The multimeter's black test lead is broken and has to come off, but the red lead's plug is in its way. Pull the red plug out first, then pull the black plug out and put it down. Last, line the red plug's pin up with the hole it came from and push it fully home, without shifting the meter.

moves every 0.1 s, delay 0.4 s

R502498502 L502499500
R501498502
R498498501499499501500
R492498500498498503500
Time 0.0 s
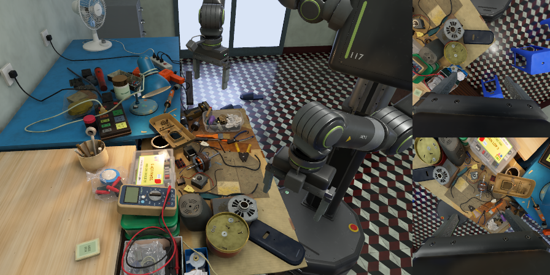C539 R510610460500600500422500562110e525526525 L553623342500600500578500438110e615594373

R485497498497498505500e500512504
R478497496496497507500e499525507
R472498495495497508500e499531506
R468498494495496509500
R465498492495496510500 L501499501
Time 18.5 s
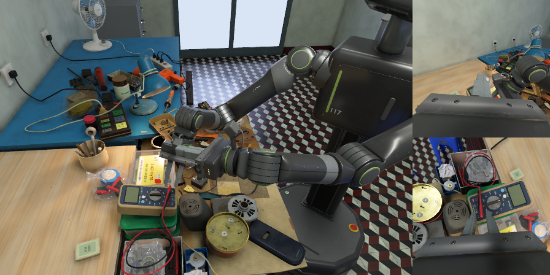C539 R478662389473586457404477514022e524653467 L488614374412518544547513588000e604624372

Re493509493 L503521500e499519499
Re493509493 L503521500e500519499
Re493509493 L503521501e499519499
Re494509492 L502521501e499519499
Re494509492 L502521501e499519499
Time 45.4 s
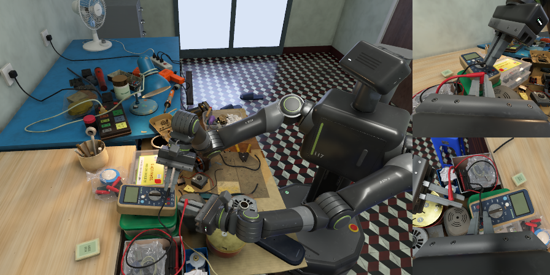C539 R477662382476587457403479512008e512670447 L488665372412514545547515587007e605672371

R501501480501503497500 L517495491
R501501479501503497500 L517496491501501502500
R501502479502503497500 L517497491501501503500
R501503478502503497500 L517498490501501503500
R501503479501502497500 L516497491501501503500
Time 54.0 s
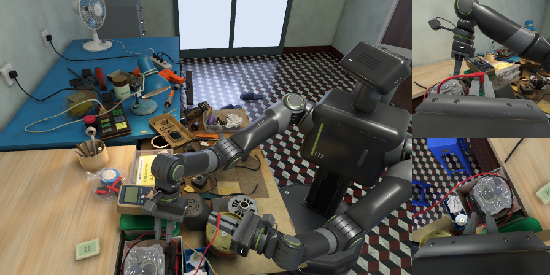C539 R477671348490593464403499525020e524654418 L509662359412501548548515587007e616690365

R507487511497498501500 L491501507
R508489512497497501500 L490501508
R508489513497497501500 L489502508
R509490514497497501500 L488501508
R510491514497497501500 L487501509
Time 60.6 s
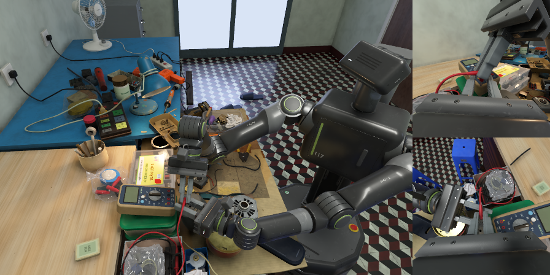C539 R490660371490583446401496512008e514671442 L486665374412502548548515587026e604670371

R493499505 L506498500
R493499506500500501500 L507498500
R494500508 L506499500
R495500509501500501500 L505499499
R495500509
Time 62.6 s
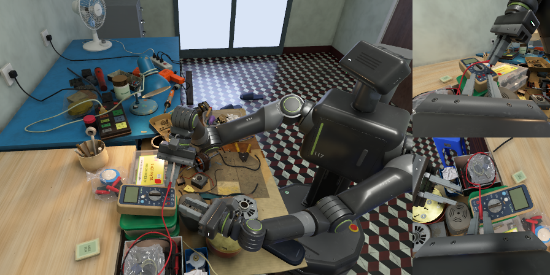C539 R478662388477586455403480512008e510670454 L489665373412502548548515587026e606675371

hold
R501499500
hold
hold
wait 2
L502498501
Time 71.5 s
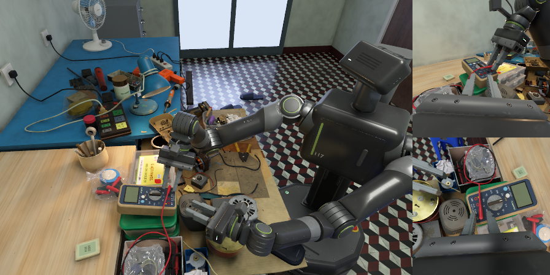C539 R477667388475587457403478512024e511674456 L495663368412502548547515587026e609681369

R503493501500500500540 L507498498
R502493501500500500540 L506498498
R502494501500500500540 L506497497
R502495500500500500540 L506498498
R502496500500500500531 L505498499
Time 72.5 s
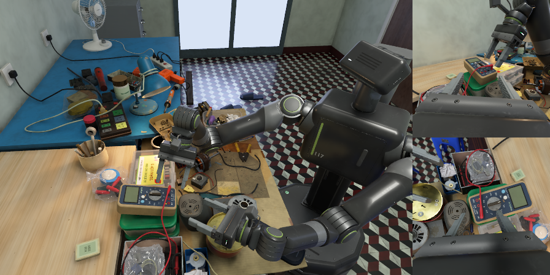C539 R478662388476587457403479512080e510670454 L500662365412501548547516587080e612685368

hold
hold
L501499500
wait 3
R501497500 L501497501
R501493500e501495499 L501493501e499491498
R502486500e501489500 L502486500e499484498
R502480501e501483500 L503480501e500479498
R502476501e500479498 L503476501e499476498
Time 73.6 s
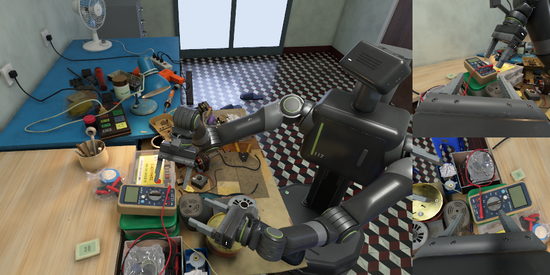C539 R478662388476587457403479512080e510670454 L500662365412501548547516587080e611684368

R501472500e500476497 L502472501e498473497
R501474500e500477497 L501474500e498474497
R502477500e500480498 L502478500e499476498
R501478500e501480499 L502478501e499476498
R501478500e501480499 L502478501e499476499
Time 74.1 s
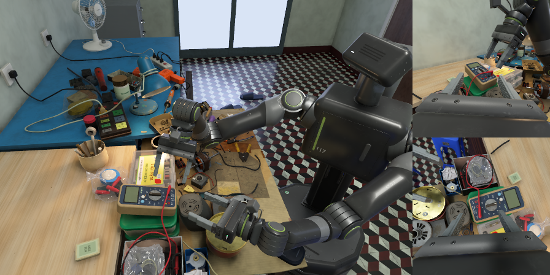C539 R478652389476587457403479512080e510659454 L500652365412501548547516587080e611674368

R502477501e501480499 L502477501e499475498
R502476501e500479499 L502477501e499475498
R501477500e501479499 L502477501e499475498
R501478500e501480499 L502478500e499476498
R502478500e501481499 L502478500e499476498
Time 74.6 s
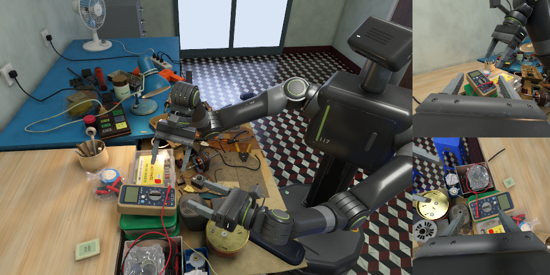C539 R478640388476587457403479512080e510647454 L500640365412501548547516587080e611662368

R502479500e501481499 L502480501e499477498
R502484500e501484501 L502484501e500478499
R501491501 L502490501e500485499
R501496501
hold
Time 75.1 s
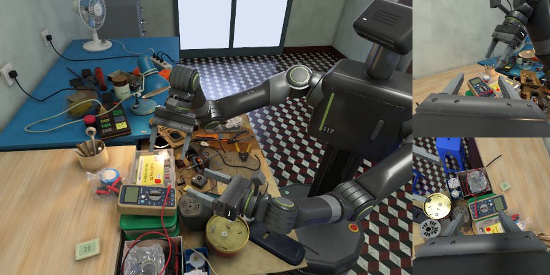C539 R478628388476587457403479512080e510635454 L499628365412501548547516587080e611650368

hold
R502498500
hold
hold
hold
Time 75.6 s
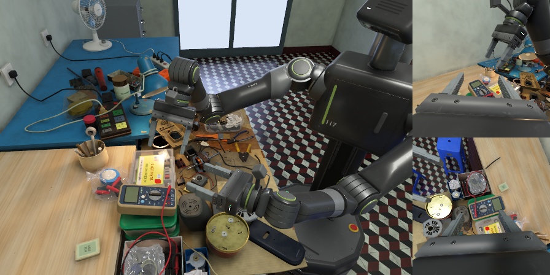C539 R478625388476587457403479512080e510633455 L499625365412501548547515587080e612647368

hold
hold
hold
hold
hold
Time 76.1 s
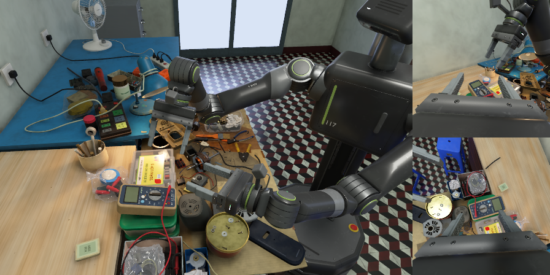C539 R478625388476587457403479512080e510633455 L499625365412501548547516587080e612647368

hold
hold
hold
hold
hold
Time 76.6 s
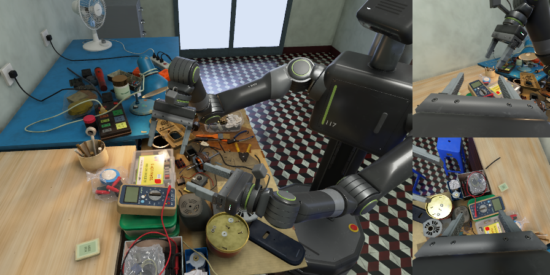C539 R478625388476587457403479512080e510633455 L499625365412501548547516587080e612647368

done
